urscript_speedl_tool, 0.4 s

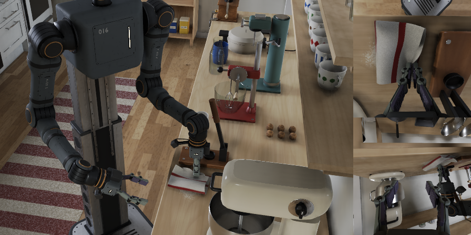R -100 1073 1087, 87 48 11, -3 -18 98, 70. L 95 1150 1279, 2 100 1, 14 -1 99, 2. Camera 2078, 1 57 82, 100 -1 0

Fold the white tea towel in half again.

speedl(in_tool([0.000, 0.000, 0.000, 0.00, 0.00, 0.00]), a=5) # right
rq_move(88) # right
speedl(in_tool([-0.009, 0.000, -0.015, 0.01, 0.04, 0.00]), a=5) # left
rq_move(242) # left
